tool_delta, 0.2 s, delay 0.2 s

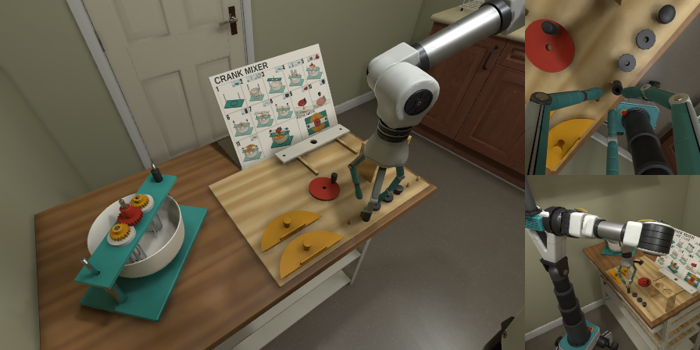R 235 532 442, 0 100 1, 65 1 -76, 32, tips 0 -23 199, 19 11 199, -19 11 199. Base. Camera 616, -3 70 72, 100 5 0

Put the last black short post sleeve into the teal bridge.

R507507521500500500499t500499500i500500500m500499500
